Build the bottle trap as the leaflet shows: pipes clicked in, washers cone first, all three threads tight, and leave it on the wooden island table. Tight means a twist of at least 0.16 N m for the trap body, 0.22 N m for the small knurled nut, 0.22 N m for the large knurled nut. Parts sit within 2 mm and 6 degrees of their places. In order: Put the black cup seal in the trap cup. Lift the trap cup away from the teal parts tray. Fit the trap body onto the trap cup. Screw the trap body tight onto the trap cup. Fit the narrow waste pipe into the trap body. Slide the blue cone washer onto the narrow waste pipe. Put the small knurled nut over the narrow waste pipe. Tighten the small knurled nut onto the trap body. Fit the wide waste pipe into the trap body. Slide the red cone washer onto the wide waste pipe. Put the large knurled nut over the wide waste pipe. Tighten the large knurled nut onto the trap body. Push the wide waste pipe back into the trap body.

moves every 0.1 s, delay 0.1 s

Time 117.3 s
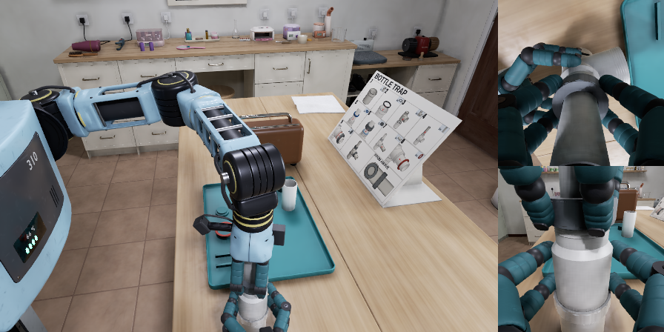C533 R501628338483499599599501517046t519470630i519532631m481532631r481470631e452603240 L502612336500600499523501597032t519524630i519476631m481475631r481524631e464558404

L498499501500573499500
L498499501500574500500
L498499501500574500500
L499499501500574500500
L498499501500574499500
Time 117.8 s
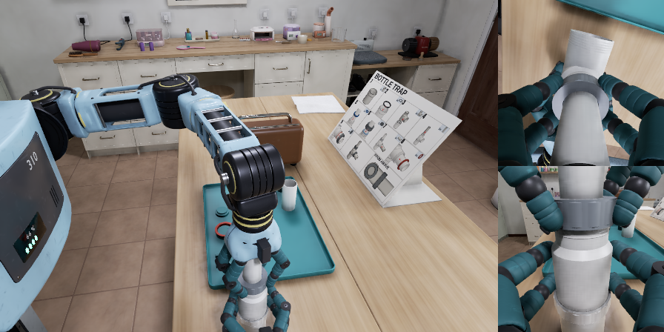C533 R501628338483499599599501517046t519470631i519532631m481532631r481470631e452603240 L501612337499600499595501531031t519523630i519476630m481475631r481524630e464559405

R499500501500500500500 L498499501500574499500
L498499501500574500500
L498499501500574500500
L498499501500574500500
L498499501500574500500
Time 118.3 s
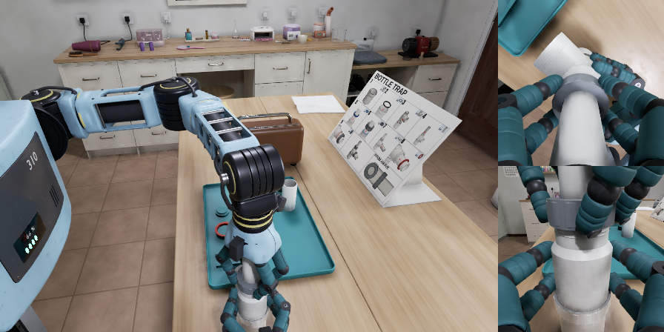C533 R501628338483499599599500517046t519470631i519532631m481532631r481470631e452603240 L501612338499600500567501426031t519523630i519476630m481475631r481524630e465561405

L499499501500574500500
L499499501500574500500
L499499501499574500500
L498499501499574500500
L498499501499574500500
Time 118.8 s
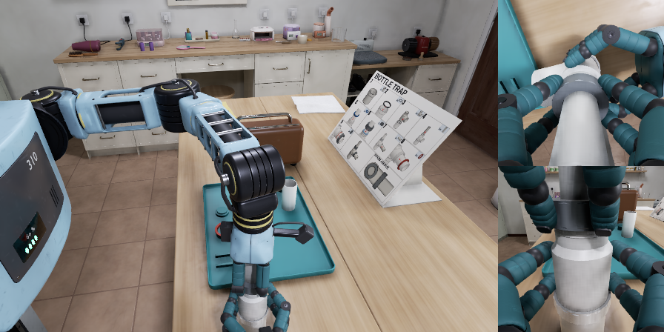C533 R501628338483499599599501517046t519470631i519532631m481532631r481470631e452603240 L502613339499600501470501404031t519523630i519476630m481475631r481524630e465562404

L498499501500574500500
L499499501500574500500
L499499501500574500500
L499499501500573500500
R499499500 L499499502499573500500
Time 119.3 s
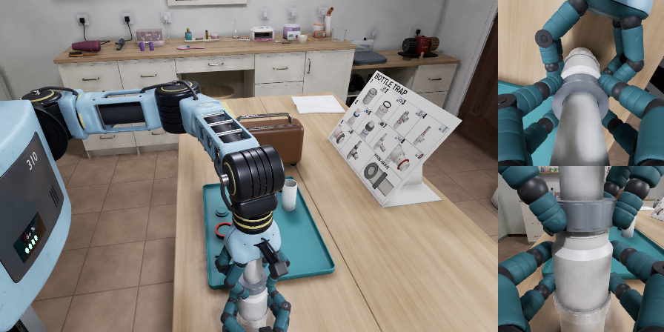C533 R501628338484499599599501516046t519470631i519532631m481532631r481470631e452603240 L503613338500600502406500467031t519523630i519476630m481475631r481524630e465562404

L499499502500574500500
L499499501500574500500
L498499501500570500500
L498499501500551500500
hold
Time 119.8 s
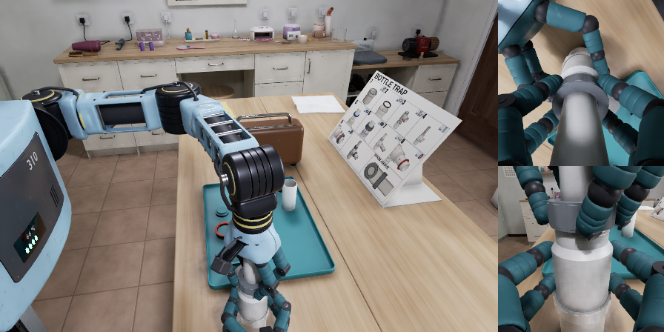C533 R501628338483499599599501517046t519470630i519532631m481532631r481470631e452603240 L503613337501600501423501564031t519523630i519476630m481475631r481524630e465563405

L499499501500512500500
hold
hold
hold
hold
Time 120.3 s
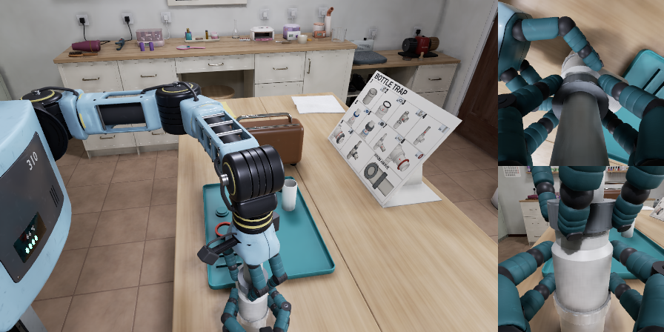C533 R501628338484499599599501516046t519470630i519532631m481532631r481470631e452603240 L503613337501600500441501581031t519523630i519476630m481475631r481524630e465563405

Lt499490497i500518494m500518494r500482494
L498499502500496500500t500499500i500499500m500499500r500499500
L498499502500477500500t500502500i500498500m500498500r500502500
L499499501500455500500t500504500i500496500m500496500r500504500
L499499501500438500500t500509500i500492500m500492500r500510500
L499499501500430500500t499511501i500491500m500491500r500511500
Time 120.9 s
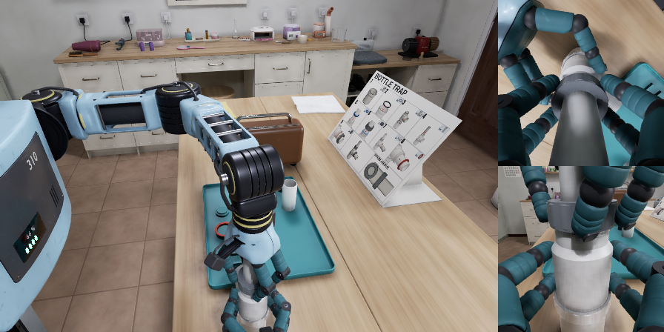C533 R501628338483499599599501517046t519470630i519532631m481532631r481470631e452603240 L503613337501600501420500560039t519527630i519472631m481471631r481527631e465563405

L498499501500427500500t499508501m500494500r500508500
L498499501500426500500i500497500m500498500r500503500
L499499501500426500500t500501500
L499500501500426500500t500499500
L499500501500426500500
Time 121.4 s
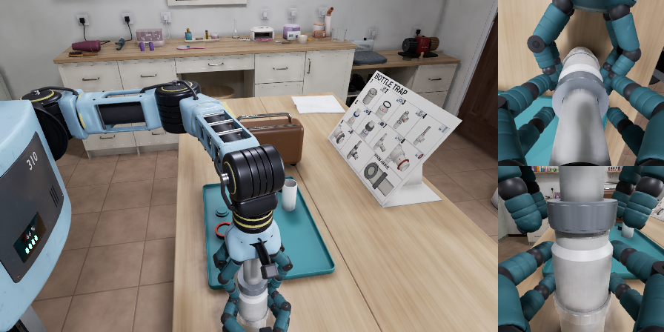C533 R501628338483499599599501517046t519470630i519532631m481532631r481470631e452603240 L503613338500600501407500463055t519536631i519465631m481465631r481535631e465562405

Rt500524493i500461484m500462484r500535486 L498500501500426499500
L498499501500426499500
L498499501500426500500
L499499501500426500500
L499500500500426500500
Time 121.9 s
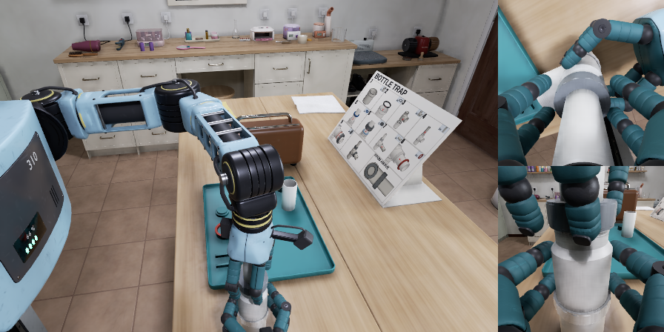C533 R501628338483499599599501517046t519470631i519532631m481532631r481470631e452603240 L502613339499600501485500401054t519535631i519465631m481465631r481535631e465562405

L499500500500426500500
L498500500500426500500
L498499501500426500500
L499499501500426500500
L499499502500426500500
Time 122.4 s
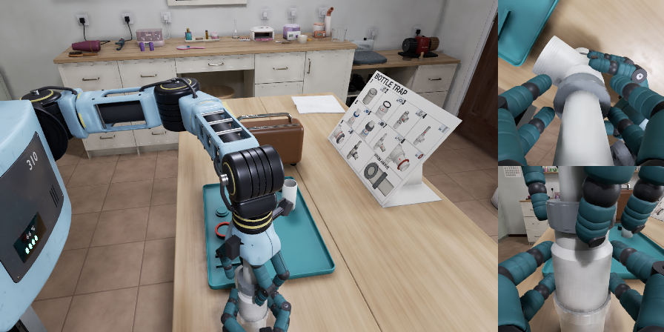C533 R501628338483499599599501517046t519470631i519532631m481532631r481470631e452603240 L501613338499600499584500445054t519535631i519465631m481465631r481535631e465561405

L499499501500426500500
L498499501500427500500
L498499501500427500500
L498500501500426500500
L499500501500426500500e500494498
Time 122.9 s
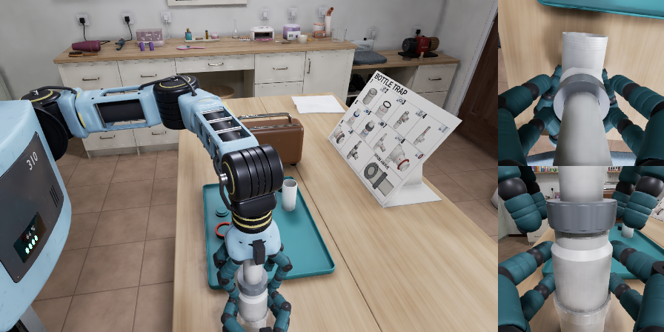C533 R501628338483499599599501517046t519470631i519532631m481532631r481470631e452603240 L501613337500600499590500544054t519535631i519465631m481465631r481535631e464560405

L499500501500426500500
L499499501500426500500
L499499501500426500500
L499499501500430500500
L499499501500449500500
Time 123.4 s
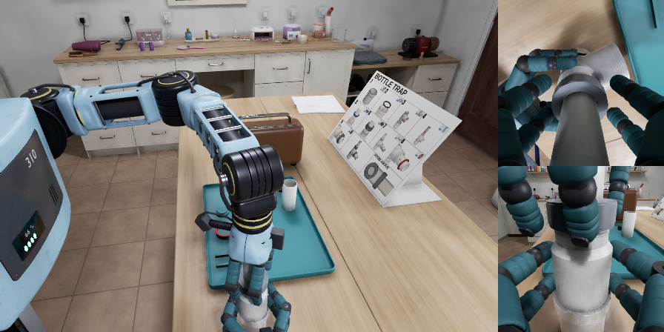C533 R501628338483499599599501517046t519470631i519532631m481532631r481470631e452603240 L502613336501600500508500600054t519535631i519465631m481465631r481535631e464557404

hold
hold
hold
L498500501499499500500
hold
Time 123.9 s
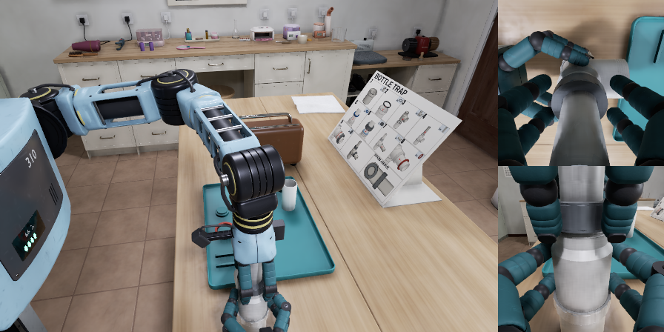C533 R501628338483499599599501517046t519470631i519532631m481532631r481470631e452603240 L503613337501600500483500599054t519535631i519465631m481465631r481535631e464557404

hold
L499499501500500500500
hold
hold
hold
L498499500t500488500i500512500m500512500r500488500
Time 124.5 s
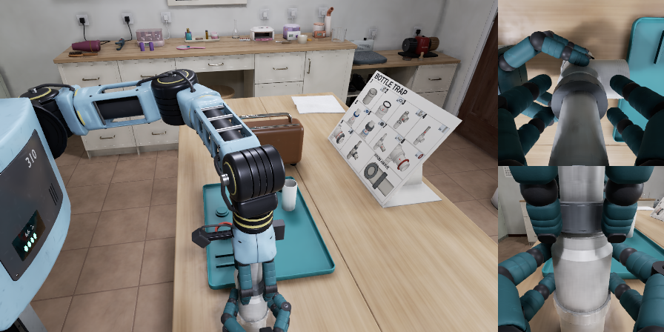C533 R501628338483499599599501517046t519470631i519532631m481532631r481470631e452603240 L503613337501600500483500599054t519535631i519465631m481465631r481535631e464557404

hold
L498499500500501500500t500488500i500512500m500512500r500488500
L498499500500505500500t500498500i500502500m500503500r500497500
L498499501500524500500t500490497i500515496m500516495r500485496
L498499501500546500500t500482493i500528489m500530488r500471489
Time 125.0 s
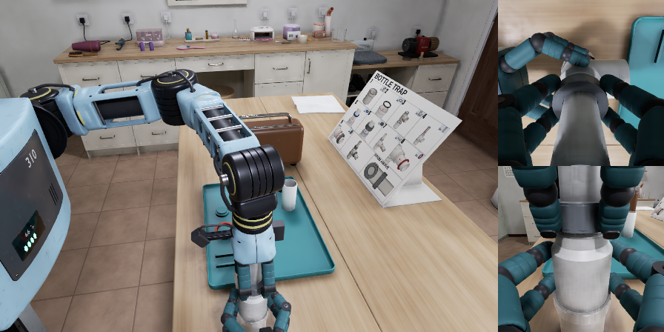C533 R501628338483499599599501517046t519470631i519532631m481532631r481470631e452603240 L502612336501600500491500600035t519525631i519474631m481473631r481527631e464557404

L498499501500562500500t500477490i500535484m500537483r500464483
R499500501 L499499501500570500500i500532485
L498499501500573500500m500535484r500466484
L498499501500574500500t499480492i500532485
L498499501500574500500
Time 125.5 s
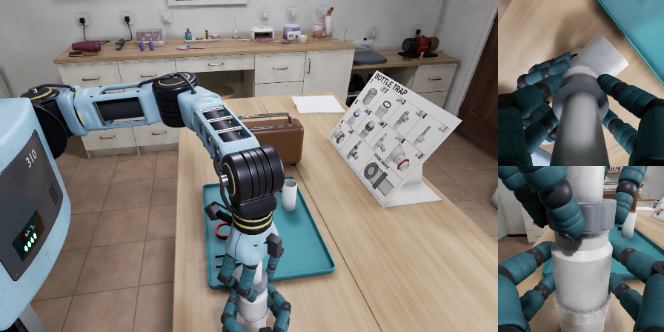C533 R501628338483499599599501517046t519470631i519532631m481532631r481470631e452603240 L501613336500600499575500566030t520522630i519476630m481475631r481525631e465558404

L498499501500574500500
L498499501500574500500
L498499500500574500500
L498499500500574500500
L498499500500574500500
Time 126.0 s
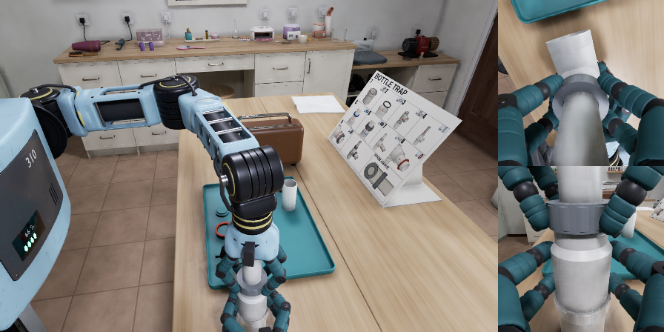C533 R501628338483499599599500517046t519469631i519532631m481532631r481470631e452603240 L501613337499600499595501469030t520522630i519476630m481475631r481525631e465560404

L498499501500574500500
L498499501500574500500
L498499501500574500500
L498499501499574500500
L498499501499574500500
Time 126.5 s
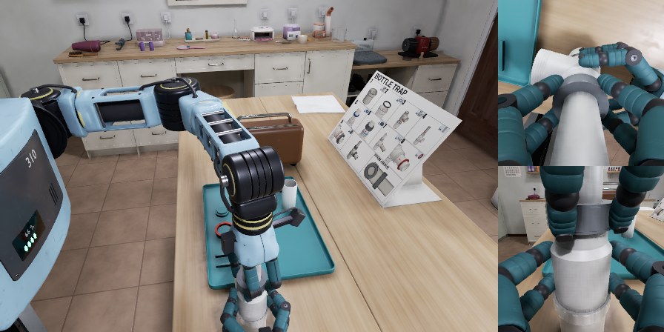C533 R501628338483499599599500517046t519469631i519532631m481532631r481470631e452603240 L501613338499600500522501402030t520522630i519476630m481475631r481525631e465561404

L498499501500573500500
L498499501500573500500
L498499501500574500500
L498499501500574500500
L498499501499574500500
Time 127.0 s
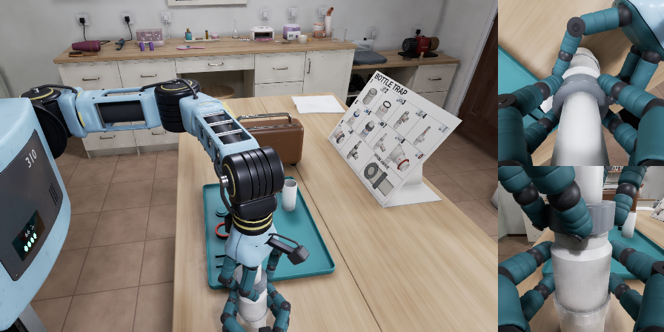C533 R501628338483499599599501517046t519469631i519532631m481532631r481470631e452603240 L502613338499600501427501432029t520522630i519476630m481475631r481525631e465561404

L498499501499574500500
L498499501500574500500
L498499501500574500500
L499499501500574500500
L499499501500574500500
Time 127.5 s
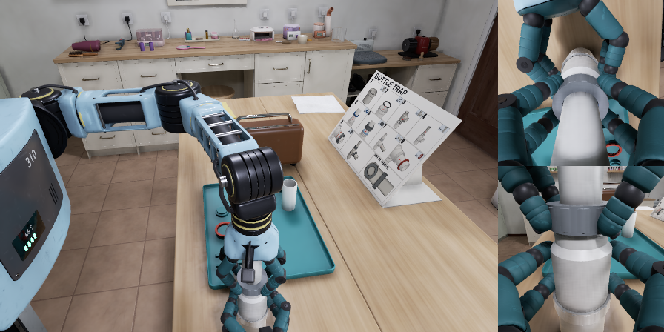C533 R501628338483499599599501517046t519470631i519532631m481532631r481470631e452603240 L503613337501600501404501528029t520522630i519476630m481475631r481525631e465562404

L499499501500570500500
L498499501500551500500t498481493i501532485m501535484r501466484
Li501532485m501535484r501466484
Li501532485m501534484r501466484
Li501532485m501535484r501466484
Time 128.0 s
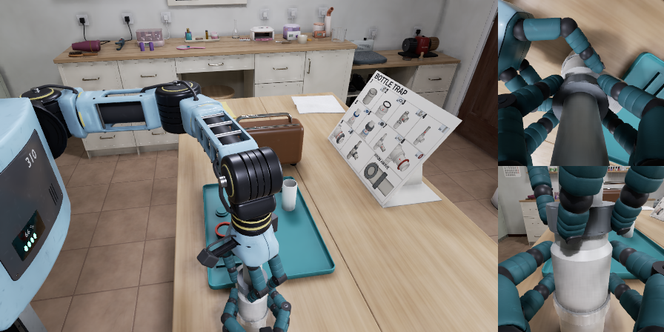C533 R501628338483499599599501517046t519470631i519532631m481532631r481470631e452603240 L503613337502600500440501580030t519522630i519476630m481474631r481525631e465562405

Li501532485m501535484r501466484
Li501532485m501535484r501466484
Lt499490497i501517494m501519494r501482494
Lt500499500i500499500m500499500r500499500
L499498501500488501500t500502500i500498500m500498500r500502500
L499499501500467500500t500504500i500496500m500496500r500504500
L499499501500448500500t500510500i500492500m500492500r500509500
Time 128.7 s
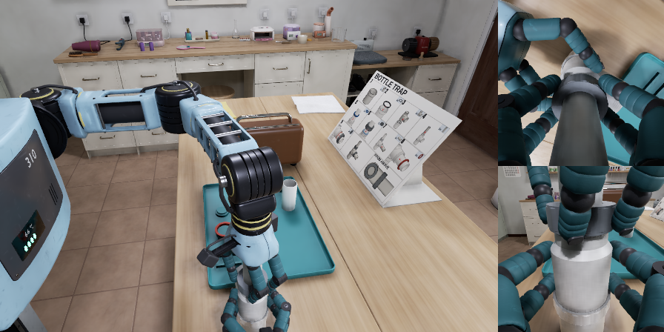C533 R501628338483499599599501517046t519470631i519532631m481532631r481470631e452603240 L503613337501600500436500576034t519524630i519474631m481472631r481527631e465562405

L499499501500436500500t499512500i500490500m500491500r500510500
L499499501500432500500t499508500m500495500r500507500
L499499501500430500500i500496500r500503500
L499499501500429500500t500500501i500499500
L499500501500429500500
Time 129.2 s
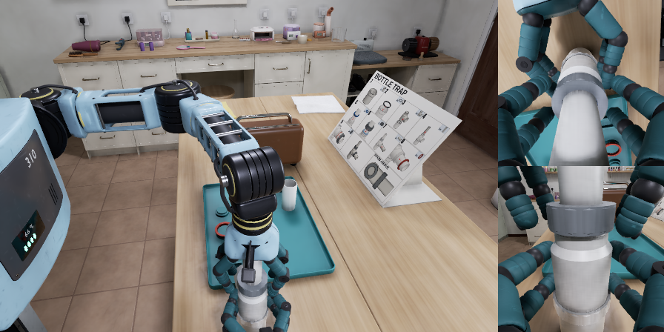C533 R501628338483499599599501517046t519470631i519532631m481532631r481470631e452603240 L503613338500600501401500488055t518535630i519464631m481464631r481535631e465562404

L499500501500429499500
L499500501500429499500
L499499501500429499500
L498499501500429500500
L498499502500429500500
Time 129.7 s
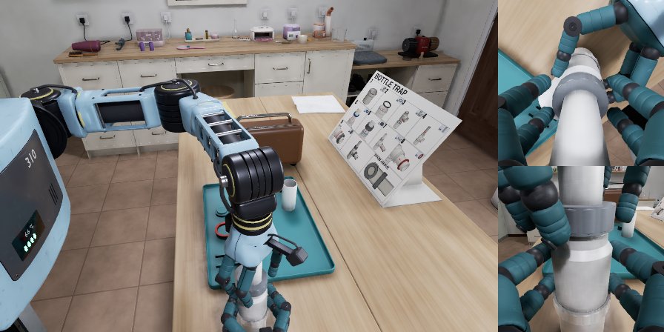C533 R501628338483499599599501517046t519470631i519532631m481532631r481470631e452603240 L502613338499600501457501410054t519535631i519464631m481464631r481535631e465561404

L498500501500429500500
L499500501500429500500
L499500501500429500500
L499499501500430500500
L499499501500430500500
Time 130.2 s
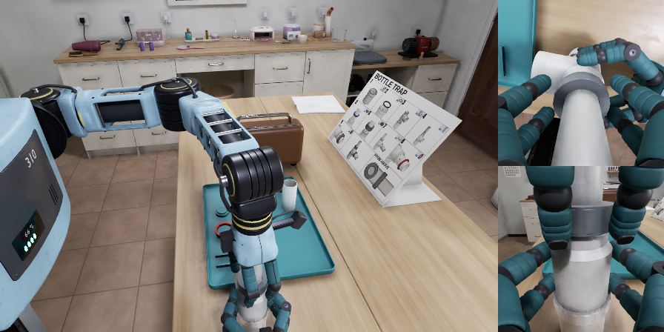C533 R501628338483499599599501517046t519470631i519532631m481532631r481470631e452603240 L501613338499600500552501415054t519535631i519464631m481464631r481535631e465561405

L499499501500429500500
L499500501500429500500
L499500501500441500500
L499500501500462500500
hold
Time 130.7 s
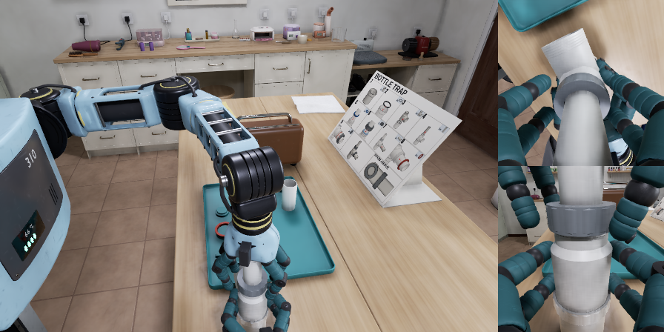C533 R501628338483499599599501517046t519470631i519532631m481532631r481470631e452603240 L501613337499600499599501485054t519535631i519464631m481464631r481535631e465560405

hold
hold
hold
Lt500494500i500506500m500506500r500494500
L498498501500501500500t500488500i500512500m500512500r500488500
Lt500488500m500512500r500488500
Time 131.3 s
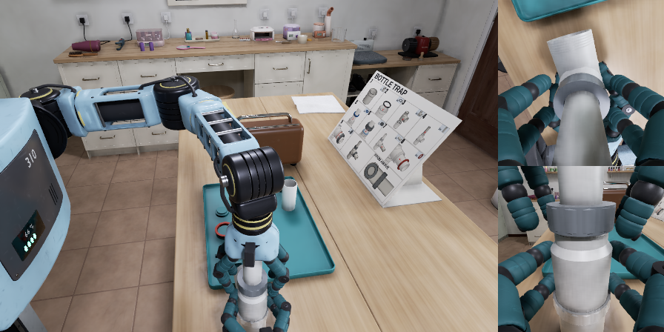C533 R501628338483499599599501517046t519470631i519532631m481532631r481470631e452603240 L501613337499600499600501491053t519534631i519465631m481465631r481535631e465560405

L499498501500504500500t500489500i500512500m500512500r500488500
L499499501500521500500t500496499i500505499m500505499r500495499
L499499501500539500500t500487495i500518494m500519493r500481493
L498500501500553499500t500483493i500524491m500526490r500475490
L498499501500560499500t500480492i500527489m500528488r500472488
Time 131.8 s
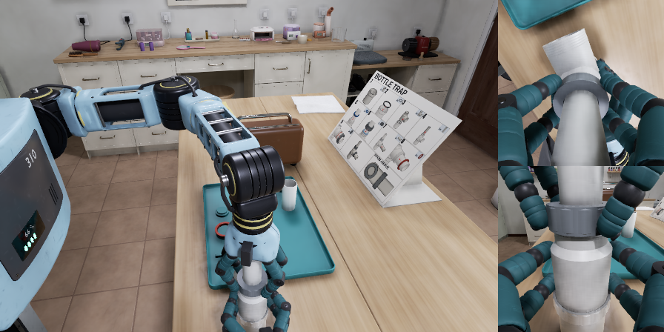C533 R501628338483499599599501517046t519470631i519532631m481532631r481470631e452603240 L501613337499600499594501465033t519525631i519475631m481475631r481525631e465560404

L498499501500562500500t499479492i500529488m500531487r500470487
L498498501500563500500t499477491i500533485m500534484r500467485
L498498500500563500500t499478491
L498498501499563500500
L498498501499564500500
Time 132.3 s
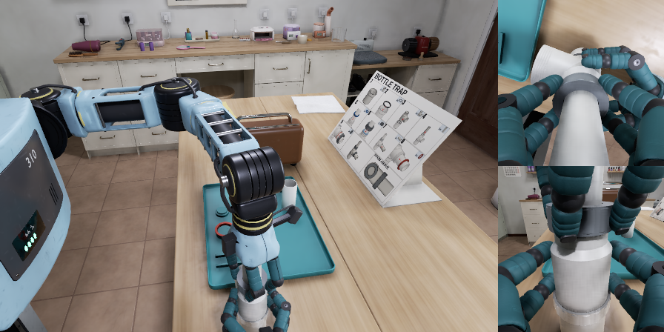C533 R501628338483499599599501517046t519469631i519531631m481531631r481470631e452603240 L501613338499600500542501409031t519523630i519476630m481476631r481524630e465561404

L498499501499564500500
L498499501500563500500
L498499501500560500500
L499498501500543500500
L499498501499525500500
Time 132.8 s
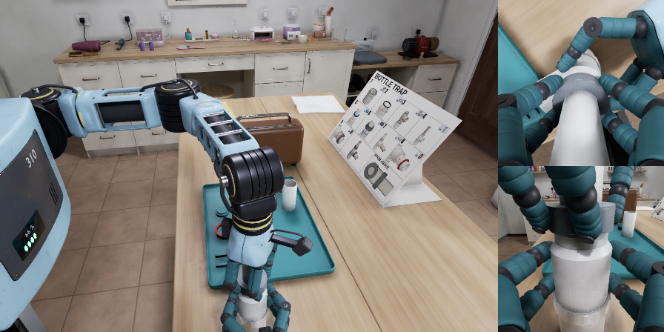C533 R501628338483499599599501517046t519469631i519531631m481531631r481470631e452603240 L502613339499600501450501414031t520523630i519476630m481475631r481524630e465561404

hold
Lt499481493i500529487m500530486r500471487
Lt499486496i501523492m501524491r501478492
hold
L498498501500509500500t499485495i501523491
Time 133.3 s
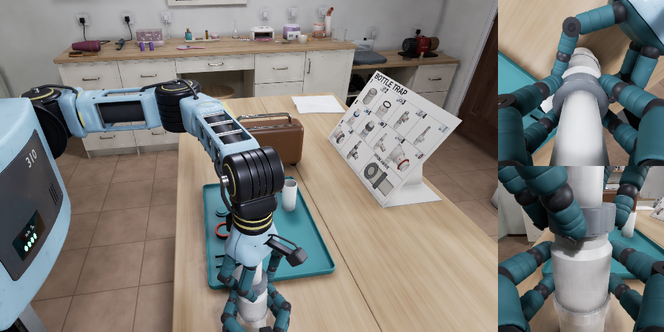C533 R501628338483499599599501517046t519470631i519531631m481531631r481470631e452602240 L502613338499600501438500422032t520523630i519476630m481475631r481524630e465562405

L498499501500526500500i501523491m501524491r501477491
L498499501500532500500
L498498501500524500500t499483493i501526489m501527488r501474489
Lt499480492i501530487m501531486r501470487
L498498501500505500500t499478491i501533484m501534483r501467484
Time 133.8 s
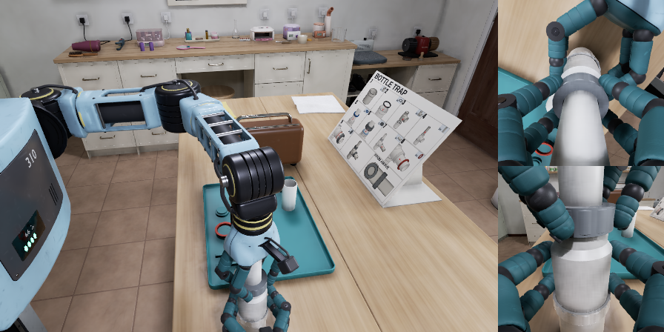C533 R501628338484499599599501516046t519470631i519531631m481531631r481470631e452603240 L503613338500600501419500441032t519524630i519476630m481475631r481524631e465562405

Lm501534484r501467485
Li501533485m501534484r501467485
Li501533485m501534484r501468485
L498498501500503500500
L498498501500517500500
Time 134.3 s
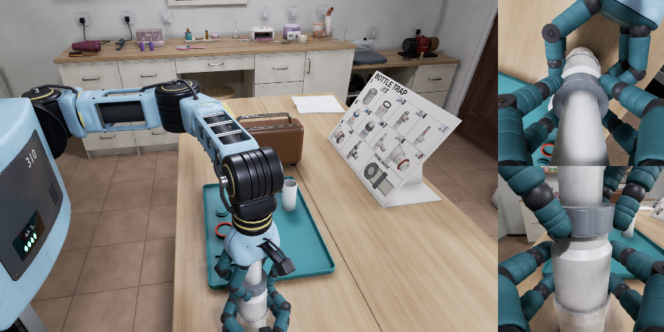C533 R501628338484499599599501516046t519469631i519531631m481531631r481470631e452603240 L503613338500600502416501445031t519523630i519476630m481476631r481524630e465562404

L498499500499531500500
L498499500499530500500
hold
L498498501
Lt499479492i501533484m501533484r501467484
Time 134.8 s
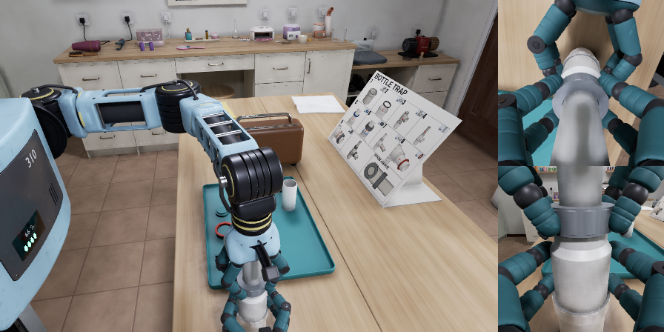C533 R501628338484499599599501516046t519469631i519531630m481531630r481469631e452603240 L503613338500600501404501471031t520523630i519476630m481476631r481524630e465562405

Rt500525493i501464485m501464486r501537485
Li501533484m501533484r501467484
L498498501500503500500i501533484m501533484r501467484
L498498501500507500500i501533484m501533484r501467484
L498498501500509500500t498479492i501533484m501533484r501467484
Li501533484m501533484r501467484
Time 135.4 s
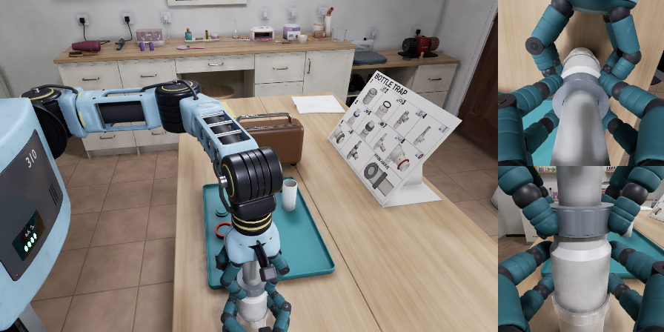C533 R501628338485499599599501515046t519469631i519531630m481531630r481469631e451603240 L503613338501600501403501475031t520523630i519476630m481476631r481524630e465562405

Li501533484m501533484r501467484
Li501533484m501533484r501467484
Li502533484m502533484r502467484
Li502533484m502533484r502467484
Rt500519495i501472490m501472491r501529490 Li502533484m502533484r502467484
Rt500507499i500490498m500490498r500510498 L498500501i502533484m502533484r502467484
Rt500499500i500501500m500501500r500499500 L498501501i502533484m502533484r502467484
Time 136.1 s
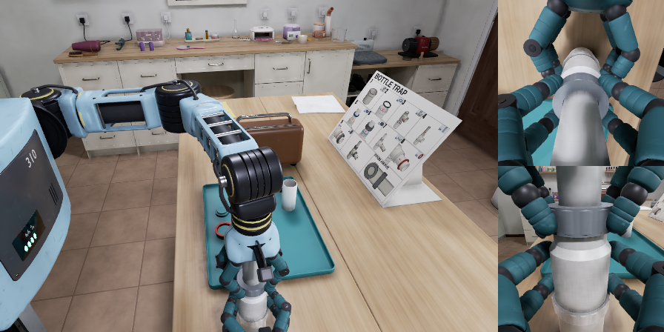C533 R501628338485499599599501515047t519468631i519531630m481531630r481468631e451603240 L503613338501600501402501478031t519523630i519476630m481476631r481524630e465562405

R499499501500498501500t500497500i500503500m500503500r500497500 Li502533484m502533484r502467484
Rt500496500i500505500m500505500r500496500 Li502533484m502533484r502467484
R499499500500499501500t500493500i500509501m500509501r500493500 Li502533484m502533484r502468484
Rt500493500i500507501m500507501r500493500 Li502533484m502533484r502468485
R499499499t500496500r500496500 Li502533484m502533484r502468485
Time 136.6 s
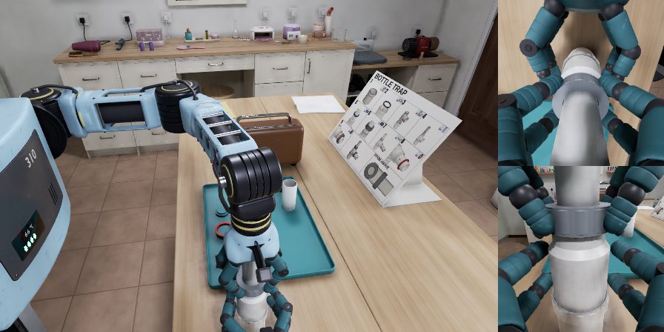C533 R501628338484499599599502516062t519460631i519539631m481539631r481461631e452603240 L503613338501600501402501480031t519523630i519476630m481476631r481524630e465562405

R499499498500500499500t500499500 Li502533484m502533484r502468485
R500499498t500501500 Li502533484m502533484r502468485
Lt499479493i502533484m502533484r502468485
Li502533484m502533484r502468485
Li502533484m502533484r502468485
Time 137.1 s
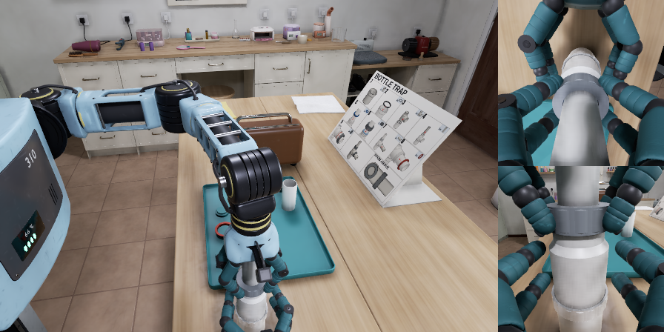C533 R502628337484499599599501516064t519460631i519540631m481540631r481460631e452602240 L503613338501600501402501480031t519524630i519476630m481476631r481524630e465562405

Li502533484m502533484r502468485
Li502533484m502533484r502468485
Rt500512500i500488500m500488500r500511500 Li502533484m502533484r502468485
Li502533484m502533484r502468485
Rt500512500i500488500m500488500r500512500 Li502533484m502533484r502468485
Rt500504499i500495499m500495499r500505499 Li502533484m502533484r502468485
Rt500513496i500481495m500481495r500519495 Li502533484m502533484r502468485
Rt500523493i500468489m500468489r500533489 Li502533484m502533484r502468485
Rt500525492i500465486m500465486r500536486 Li502533484m502533484r502468485
R499499500 Li502533484m502533484r502468485
Rr500535487 Li502533484m502533484r502468485
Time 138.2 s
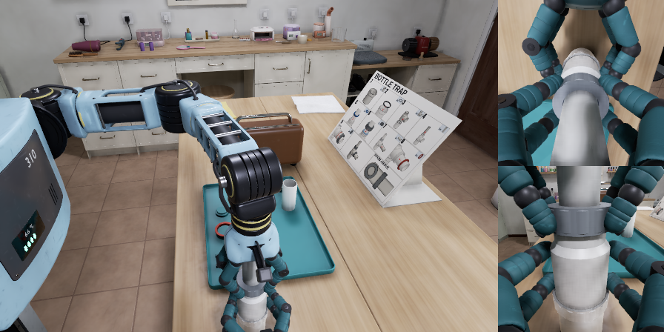C533 R501628337483499599599501517047t519468630i519531631m481531631r481468631e452602240 L503613338501600501402501480032t519524630i519476630m481475631r481524630e465562405

Li502533484m502533484r502468485
Lt499484495i502526489m502526489r502475490
Lt500494499i501509498m501509498r501491498
Lt500501500i500499500m500499500r500501500
L499501501500501500500t500503500i500497500m500497500r500503500
L499498501t500505500i500496500m500496500r500505500
L499485501500500500500
L500468501500499500500i500498500
L500450501i500499500r500501500
L499438502500499500500
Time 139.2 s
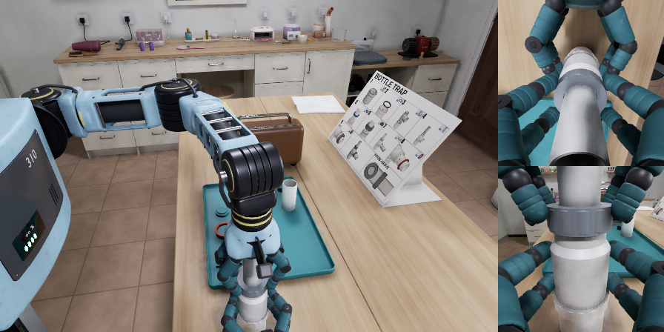C533 R502628337484499599599501516046t519468630i519531631m481531631r481468631e452602240 L503610338500600501402501480042t520529631i519471631m481471631r481529631e465560404

L499432503500497500500t499501500i500499500m500499500r500501500
L500434508500493500500
L505454523500487500500t499502500m500499500e493472507
L510479540500481500500m500499500r500501500e493483524
L514502554500477501500
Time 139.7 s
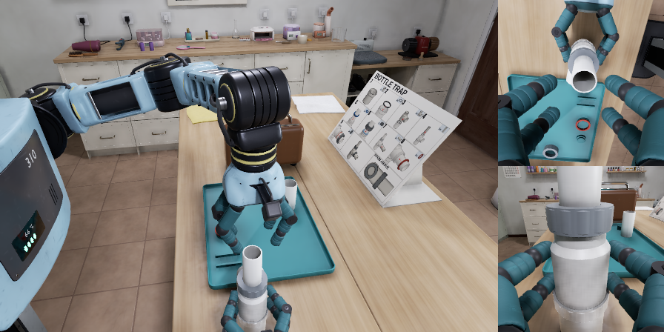C533 R501628336484499599599501516046t519468630i519531631m481531631r481468631e452602240 L504585340501600501404501473044t519530631i519470631m481470631r481530630e463548403

L516515561500476501500i500499501
L516522563500476500500r500501501
L516525563501476500500
L515526562501475500500
L516526562501475500500
